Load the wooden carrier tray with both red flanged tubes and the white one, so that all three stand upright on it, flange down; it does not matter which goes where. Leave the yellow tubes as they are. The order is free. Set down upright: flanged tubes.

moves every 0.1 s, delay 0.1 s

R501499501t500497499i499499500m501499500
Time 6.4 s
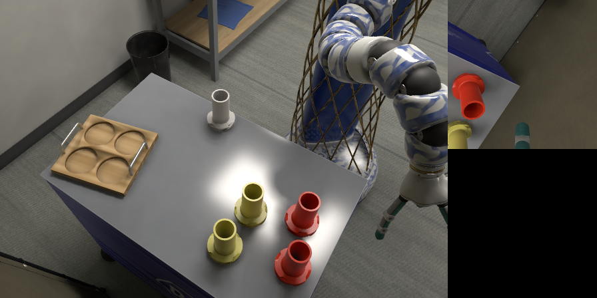C555 R603681331517590460457471415142t500418647i571541647m429541647e570641417

Rt500496498i495497501m505497501
Ri480489506m520489506
Ri480488505m520488505
Ri482490504m518490504
Ri489493500m511493500
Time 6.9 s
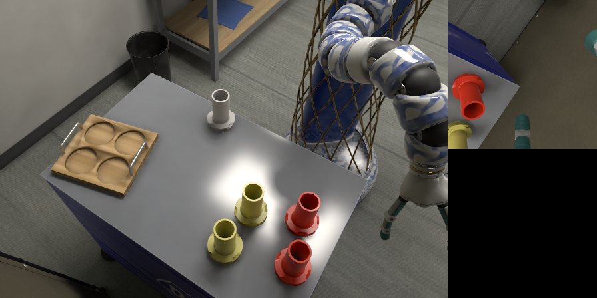C555 R603681331517590460457471415123t500414645i553531652m447531652e570641416

Ri492495499m508495499
Ri493496498m507496498
Ri493496498m507496498
Ri493496498m507496498
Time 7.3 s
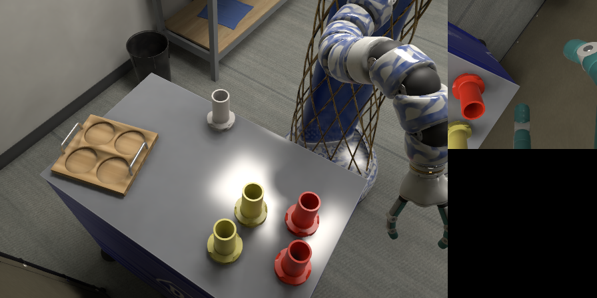C555 R603681331517590460457471415107t500414645i543525651m457525651e570641416

Ri493496497m507496497
Rt500499500i494497497m506497497
Rt500498500i496498498m504498498
Ri498499499m502499499
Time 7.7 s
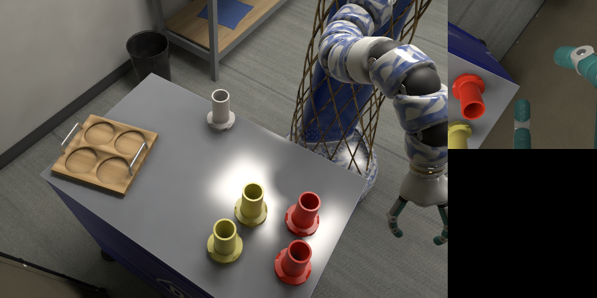C555 R603681330517590460457471415094t500414645i535520648m465520648e570641416

hold
Rt500499500
R501498502
R502498503
hold
R502498502
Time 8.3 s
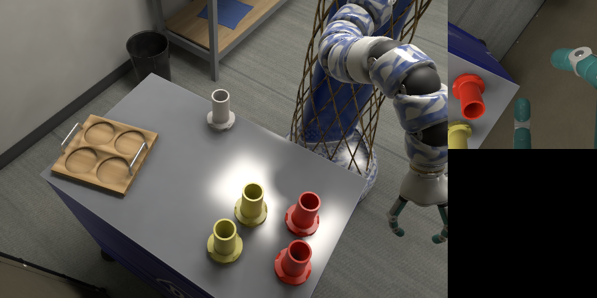C555 R603681331517590460457471415094t500411645i533519647m467519647e570641417

hold
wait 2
R491507504499507499500
R480517507499514498500
R465529511498524496500
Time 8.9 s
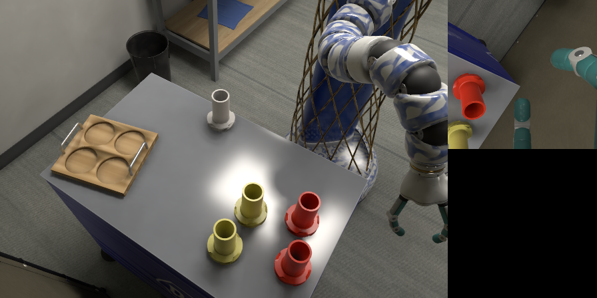C555 R603681331517590460455471416094t500411645i533519647m467519647e570642417

R456536515498530494500
R448541518496535492500
R445544520495537490500
R445544521494538490500e479539541
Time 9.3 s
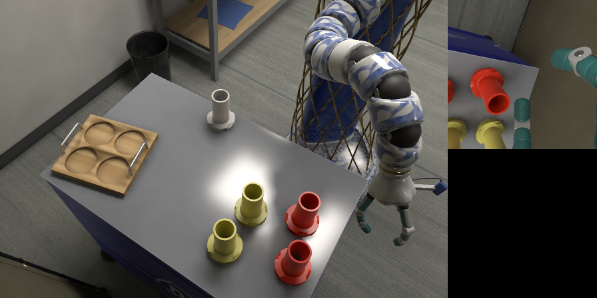C555 R585695335506588452424473440094t500411645i533519647m467519647e559652432

R446545522493538489500
R447543521491537489500
R447543522490537488500
R449540523489535488500e493543540
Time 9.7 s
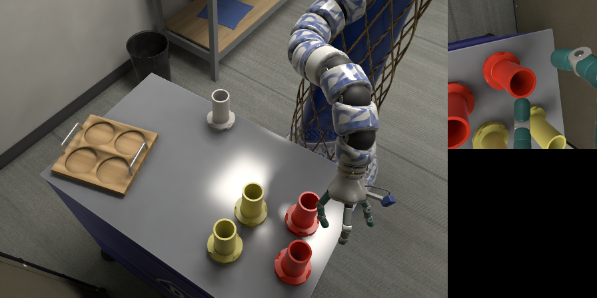C555 R568709341496584446404481478094t500411645i533519647m467519647e554662443

R453538522489533488500
R462531519490527490500
R471523514492520492500
R483514510495512496500
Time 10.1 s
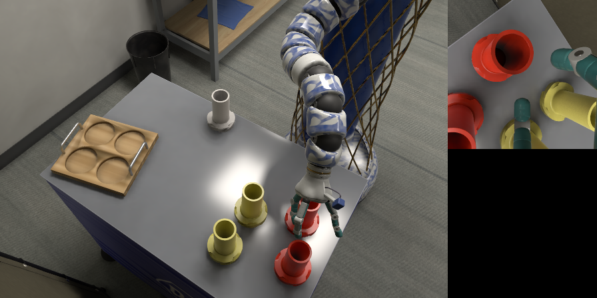C555 R550723348485579440402495519094t500411645i533519647m467519647e552676455

hold
hold
hold
hold
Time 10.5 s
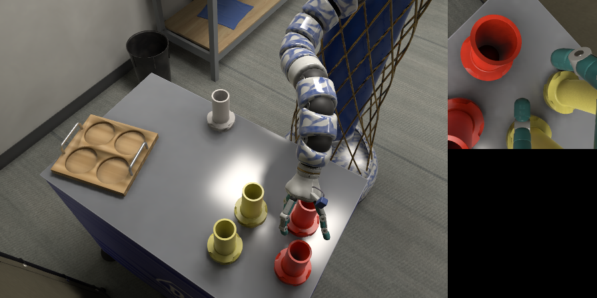C555 R546727350481577439404500530094t500411645i533519647m467519647e552679459

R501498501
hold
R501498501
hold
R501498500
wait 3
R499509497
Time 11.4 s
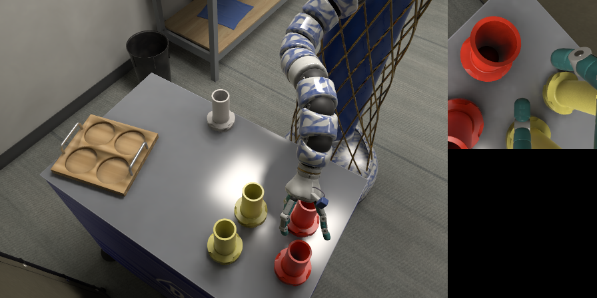C555 R546726350481577439404500529094t500411645i533519647m467519647e552679459

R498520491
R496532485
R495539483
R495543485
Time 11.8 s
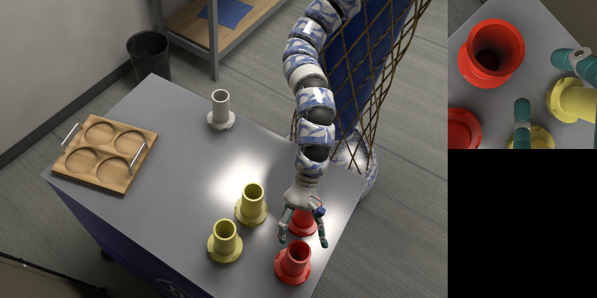C555 R544736345481577439404500529094t500411645i533519647m467519647e555684455

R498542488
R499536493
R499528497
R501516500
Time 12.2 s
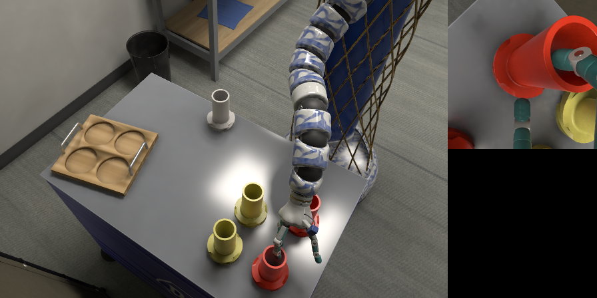C555 R543748341481577439404500529094t500411645i533519647m467519647e559688451

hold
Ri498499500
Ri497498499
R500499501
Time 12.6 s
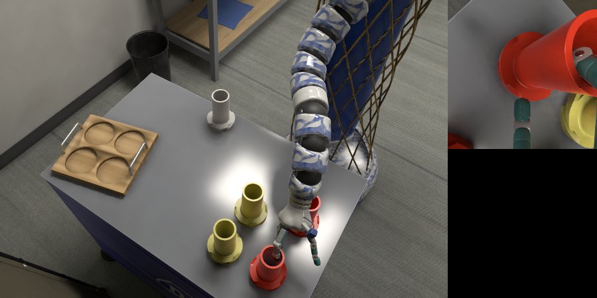C555 R543751341481577439404500529094t500411645i533519647m467519647e561691451

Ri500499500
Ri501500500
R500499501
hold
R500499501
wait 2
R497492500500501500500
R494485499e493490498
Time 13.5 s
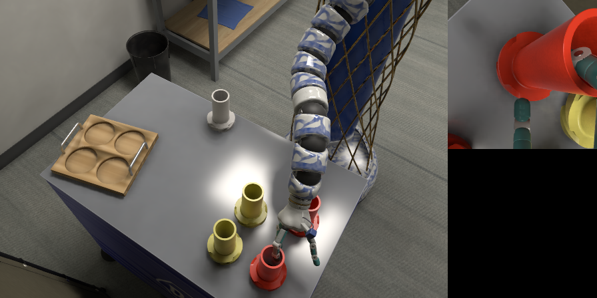C555 R543751341481577439404500530093t500411645i532518646m467519647e560690450

R491473499500502500500e489484498
R491464500500503500500e487480499
R491456504500504500500
R489453509500504500500
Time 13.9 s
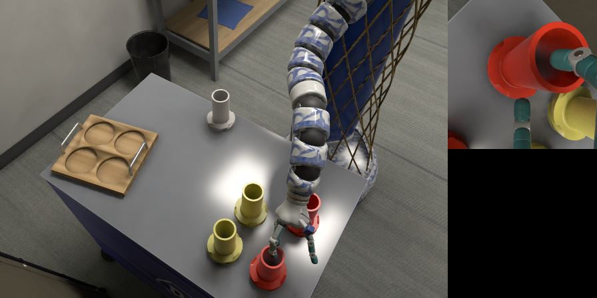C555 R539742340479577439405500532093t500411645i533518646m467519647e558686450

R485456514500503500500
R479466518500503500500
R477477515500503500500
R477488511
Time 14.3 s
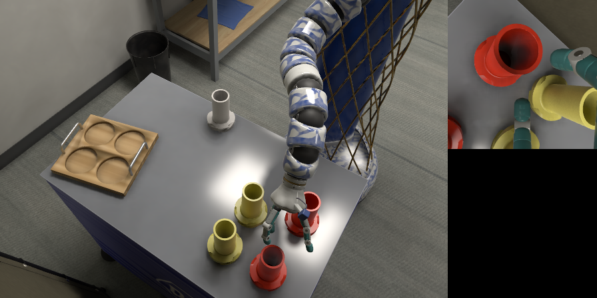C555 R533728345476576440407500536093t500411645i533518646m467519647e551679453

R486495506500501499500
hold
hold
R501499501
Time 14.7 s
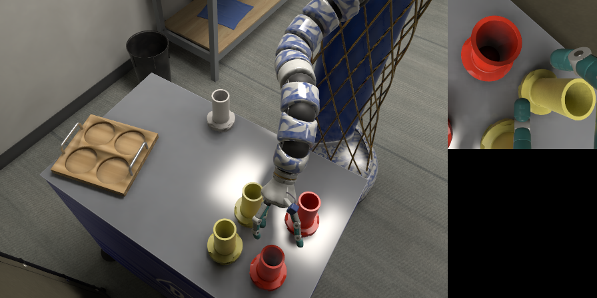C555 R528726347476577440407501538093t500411645i533518646m467519647e548677455

hold
hold
R501498501
hold
R502498501
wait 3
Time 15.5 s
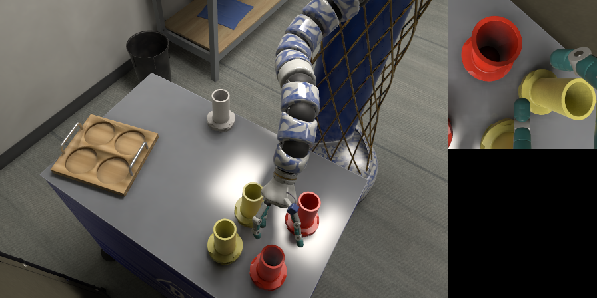C555 R528726346476577440407501538093t500411645i533518646m467519647e548677455

R499508496
R496519491
R494532485500500501500
R492539483
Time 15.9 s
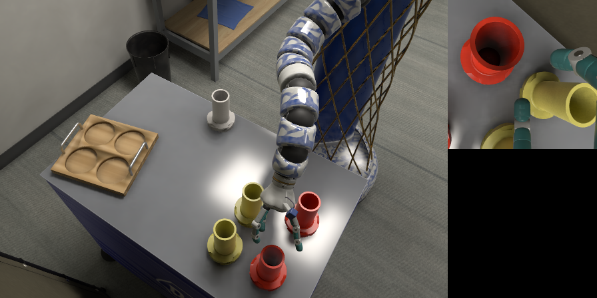C555 R528731344477577441407501537093t500411645i533518646m467519647e549679453

R494542484
R496542488
R497535493
R499526497
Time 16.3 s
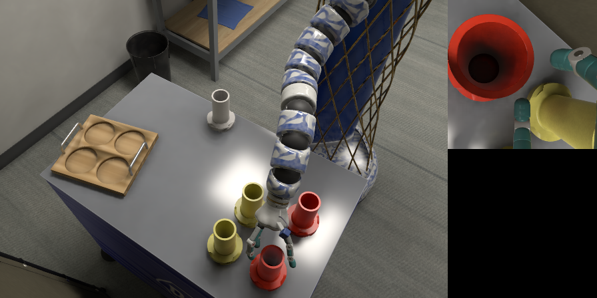C555 R525747338476577441407500537093t500411645i533518646m467519647e555686445

R500515500
R501506501
hold
hold
